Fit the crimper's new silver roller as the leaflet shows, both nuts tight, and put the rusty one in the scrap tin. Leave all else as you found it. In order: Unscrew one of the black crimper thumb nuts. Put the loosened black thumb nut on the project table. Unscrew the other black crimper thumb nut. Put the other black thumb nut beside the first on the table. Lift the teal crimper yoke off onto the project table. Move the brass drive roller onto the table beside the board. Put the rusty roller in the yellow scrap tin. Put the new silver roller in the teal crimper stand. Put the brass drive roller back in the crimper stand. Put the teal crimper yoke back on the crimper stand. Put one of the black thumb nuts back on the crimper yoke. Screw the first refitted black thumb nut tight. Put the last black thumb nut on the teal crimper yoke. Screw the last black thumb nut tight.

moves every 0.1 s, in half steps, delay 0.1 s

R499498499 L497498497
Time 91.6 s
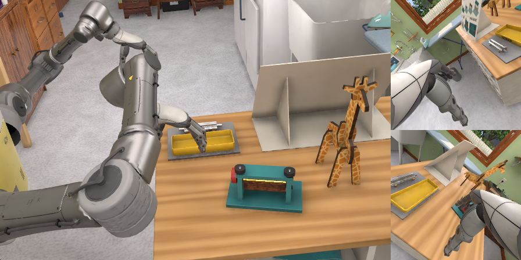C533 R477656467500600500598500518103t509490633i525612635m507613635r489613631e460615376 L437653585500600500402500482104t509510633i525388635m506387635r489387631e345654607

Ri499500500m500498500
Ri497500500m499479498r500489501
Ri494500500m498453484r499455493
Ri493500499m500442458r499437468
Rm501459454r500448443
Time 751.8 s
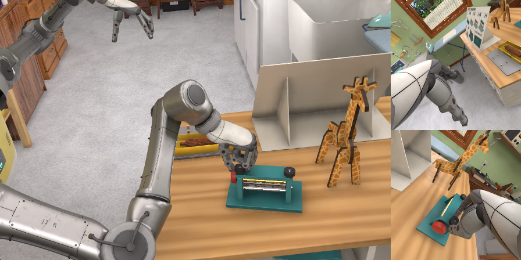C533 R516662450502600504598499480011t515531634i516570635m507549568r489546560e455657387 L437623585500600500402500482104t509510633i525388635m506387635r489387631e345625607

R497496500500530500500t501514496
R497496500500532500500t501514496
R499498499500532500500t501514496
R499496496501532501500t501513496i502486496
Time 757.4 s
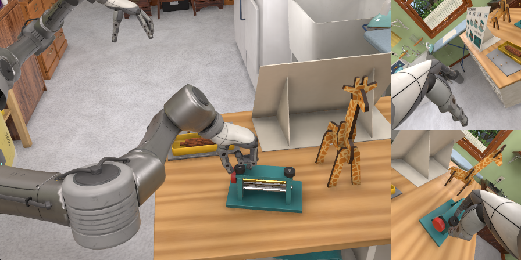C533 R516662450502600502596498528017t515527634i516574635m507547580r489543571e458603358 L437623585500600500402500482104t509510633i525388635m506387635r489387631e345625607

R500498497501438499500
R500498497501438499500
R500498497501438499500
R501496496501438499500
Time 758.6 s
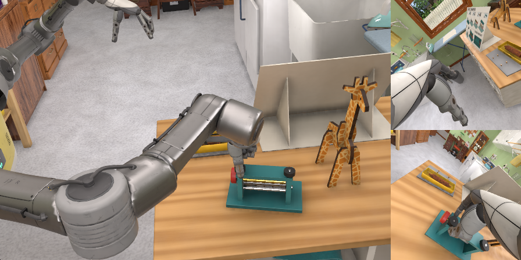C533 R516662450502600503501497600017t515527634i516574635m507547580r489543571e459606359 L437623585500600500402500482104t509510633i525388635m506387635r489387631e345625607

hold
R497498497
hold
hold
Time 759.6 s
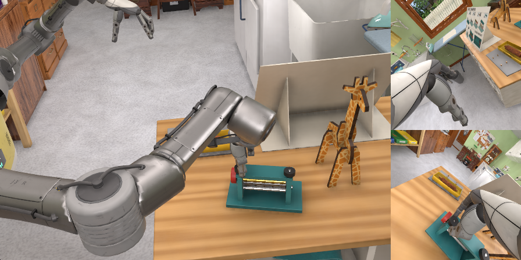C533 R516662450502600503491497600013t515530635i516572636m507547580r489543571e460607361 L437623585500600500402500482104t509510633i525388635m506387635r489387631e345625607

Rt500503499i500497499
Rt501508498i501492498m500500499r500500498
Rt501513496i502487496m500500496r500500497
Rt501515496i502486496r500500497
Rt501515496i502485496m500500497r500500497
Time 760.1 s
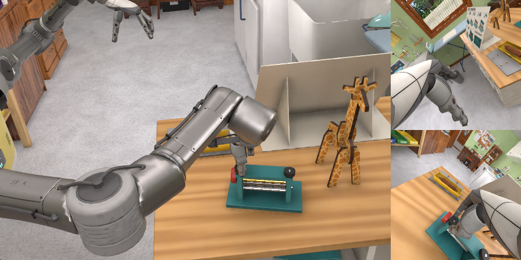C533 R516662450501600503491497600010t515532634i516570635m507547577r489543569e460607361 L437623585500600500402500482104t509510633i525388635m506387635r489387631e345625607

Rt501515496i502486496m500500497r500500497
Rt501515496m500500497r500500497
Rt501515496m500500497r500501497
Rt501515496m500500497r500501497
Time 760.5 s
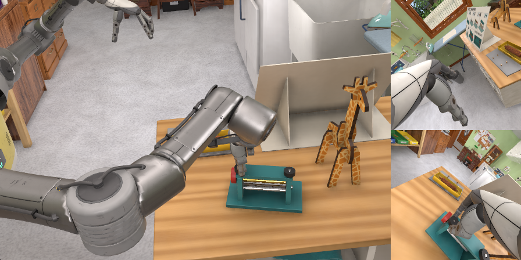C533 R516662450501600503491497600010t515532634i516570635m507547573r489544565e460607361 L437623585500600500402500482104t509510633i525388635m506387635r489387631e345625607

Rt501515496m500500497r500501497
Rt501515496m500500497r500501497
Rt501515496m500500497
Rt501515496m500501498r500501499
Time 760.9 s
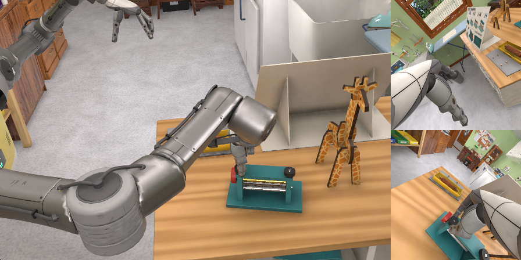C533 R516662450501600503491497600010t515532634i516570635m507547569r489545561e460607361 L437623585500600500402500482104t509510633i525388635m506387635r489387631e345625607

Rt501515496m500501498r500502499
Rt501515496
Rt501515496
R497498497500510500500t501515496
R499498496500538500500t501515496
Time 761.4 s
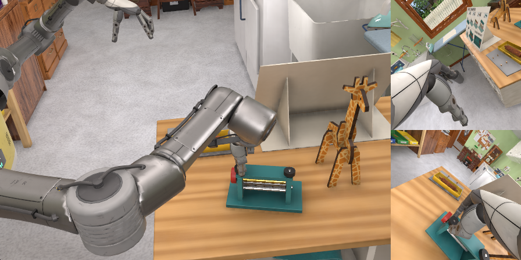C533 R516662450501600503494497600011t515532634i516570635m507548567r489547560e459607361 L437623585500600500402500482104t509510633i525388635m506387635r489387631e345625607

R499498496500562500500t501515496
R497498497501572501500t501514496
R497498497504566501500t501514496
R499498499503558500500t501514496
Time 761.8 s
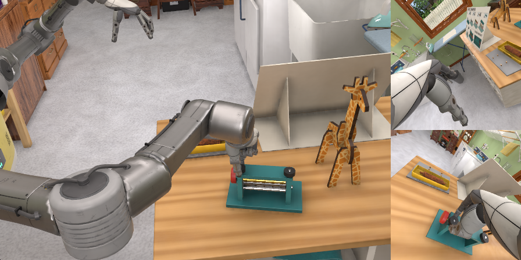C533 R516662450501600502539497592011t515532634i516570635m507548567r489547560e456601354 L437623585500600500402500482104t509510633i525388635m506387635r489387631e345625607

R499498499503554500500t501514496
R497498497503552500500t501514496
R497498497501554501500t501515496
R497500497501566501500t501514496
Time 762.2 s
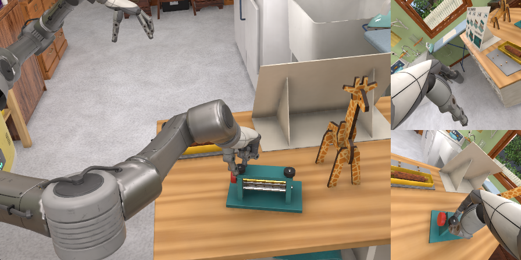C533 R516662450501600503572497570011t516532634i516570635m507548567r489547560e455601353 L437623585500600500402500482104t509510633i525388635m506387635r489387631e345625607

R499500499501576501500t501514496
R499498499501580501500t501514496
R499498499501580501500t501514496
R499498499501576501500t501514496
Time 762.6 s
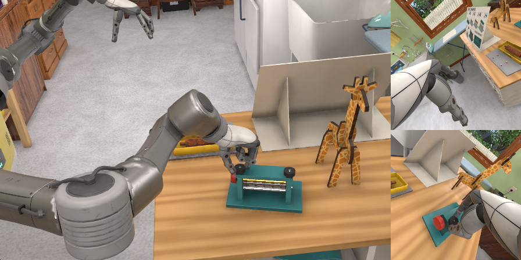C533 R516662450501600504598498520011t515532634i516570635m507548567r489547560e458604359 L437623585500600500402500482104t509510633i525388635m506387635r489387631e345625607

R497498497500574503500t501515496
R497498497500578503500t501515496
R499498499500580503500t501515496
R499498499499582504500t501515496
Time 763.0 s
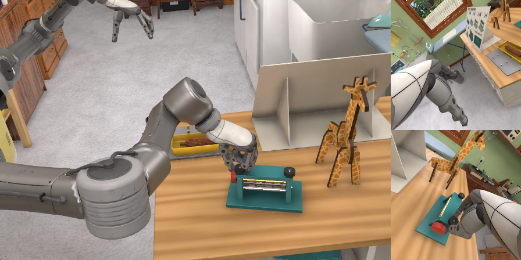C533 R516662450502600505594500465011t515531634i516569635m507548567r489547560e463606371 L437623585500600500402500482104t509510633i525388635m506387635r489387631e345625607

R497498497499582504500t501515496
R496498499499582504500t501516495
R496500499499580504500t502516495
R496498499499576504500t502516495
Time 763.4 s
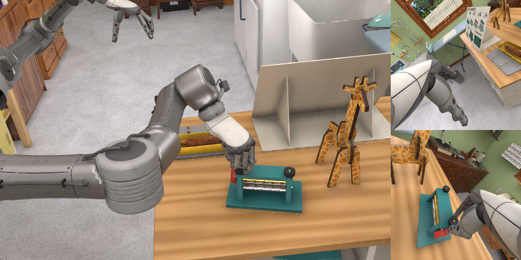C533 R516662450502600504558502419011t515531634i516569635m507548567r489547560e466609386 L437623585499600500402500482104t509510633i525388635m506387635r489387631e345625607

R496498499500570503500t501515496
R496498499500568503500t502515496
R497498497500558503500t501515496
R497496497501534501500t502516496
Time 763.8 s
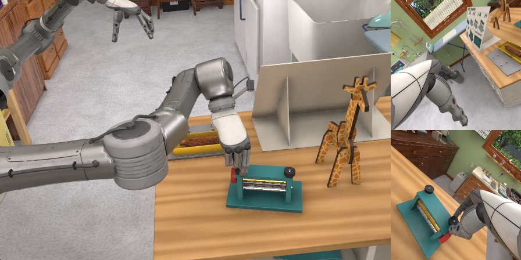C533 R516662450502600503513503401011t515531634i516569635m507548567r489547560e466605398 L437623585500600500402500482104t509510633i525388635m506387635r489387631e345624607

Rt502516496
Rt502515496
Rt502516495
R497498497t501510498i501491498
Rt500502500i500498500
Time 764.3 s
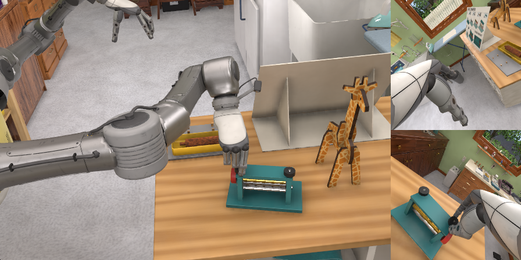C533 R516662450502600503508503400012t515531634i516569635m507548567r489547560e466604399 L437623585500600500402500482104t509510633i525388635m506387635r489387631e345625607

Rt500499500i500501500
hold
Rt500500499i500501500
Rt500499500i500501500
Rt500497500i500503500
hold
Rm500499503r500499503
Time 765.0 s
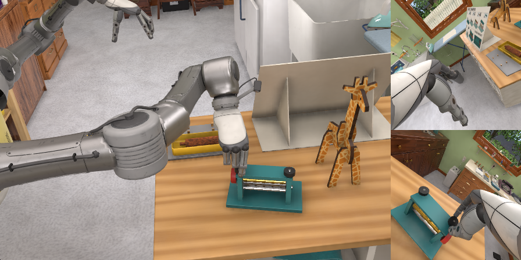C533 R516662450502600503508503400017t515527634i516573635m507548567r489547560e466604399 L437623585500600500402500482104t509510633i525388635m506387635r489387631e345625607

Rm500498507r500499505
Rm500499509r500499506
Rt500501500r500499506
Rm500500502r500499505
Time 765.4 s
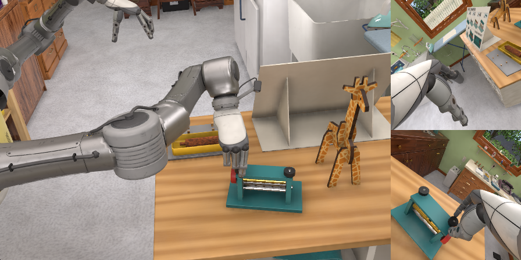C533 R516662450502600503508503400017t515526634i516574635m507547575r489546566e466604399 L437623585500600500402500482104t509510633i525388635m506387635r489387631e345625607

Rm500500502r500498504
Rm500500502
R499498499500494500500r500499502
R499498499499470499500m500500502
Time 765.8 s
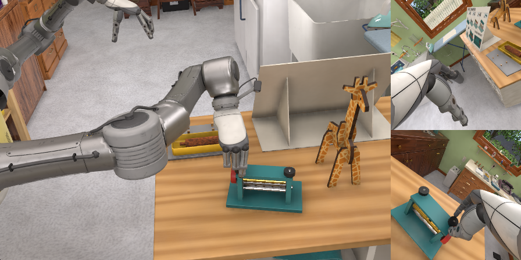C533 R516662450502600503509503400017t515527634i516574635m507547578r489544571e466604399 L437623585500600500402500482104t509510633i525388635m506387635r489387631e345625607

R499498499500448497500m500500502
R497498497500438497500
R499498496500436497500
R499498496499436499500
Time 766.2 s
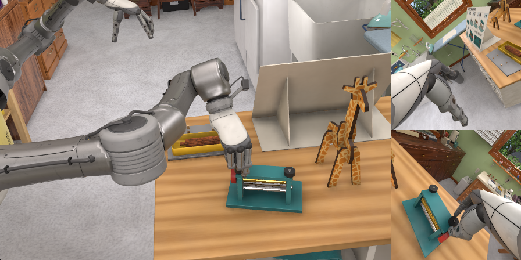C533 R516662450502600503544502410017t515527634i516574635m507546580r489543572e466603390 L437623585500600500402500482104t509510633i525388635m506387635r489387631e345625607

R497500497499438499500
R499500499501438499500
R499500499501438499500
R499498496501436499500
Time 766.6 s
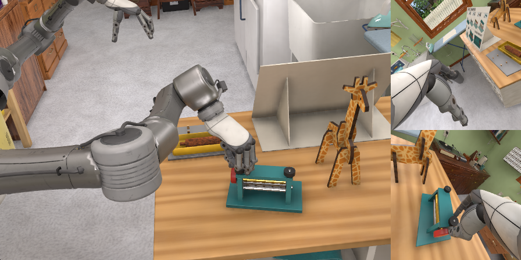C533 R516662450502600503580501440017t515527634i516574635m507546580r489543572e464602378 L437623585500600500402500482104t509510633i525388635m506387635r489387631e345625607

R499498496500436497500
R499498496500438497500
R497500497501438499500
R499498499501438499500
